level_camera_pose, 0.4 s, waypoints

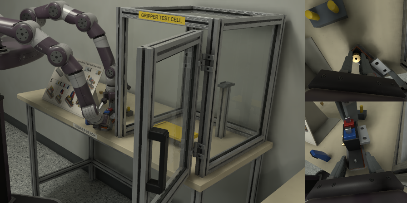R -208 691 1660, 18 61 77, 97 0 -23, 58. L -181 664 1774, 1 100 1, 32 1 -95, 24. Base. Camera 711, 1 32 95, 100 -4 0
R448673665518561577597500477058 L455666693501600501532501405024 B500500500

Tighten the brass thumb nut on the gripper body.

R448673665518561577597501476040 L455666693501600501532501405039
